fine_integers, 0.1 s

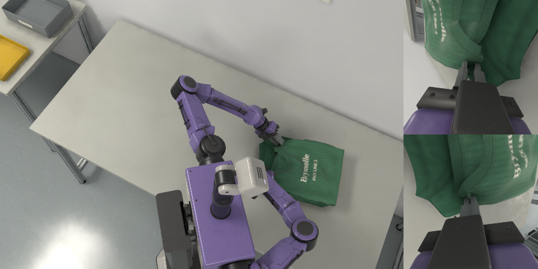R 341 184 880, 52 -5 -85, 78 -38 50, 3. L 426 372 880, 58 -40 -71, -64 31 -70, 17. Base. Camera -94 -371 2582, 9 44 -89, 98 -20 1
34102,18354,87966,22802,15028,6081,271,42646,37190,87978,-13505,22684,-9916,1743,0,0,0

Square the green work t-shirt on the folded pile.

34115,18376,87896,22827,15042,6068,404,42003,37426,88921,-13950,23049,-8924,2502,-5,1,1
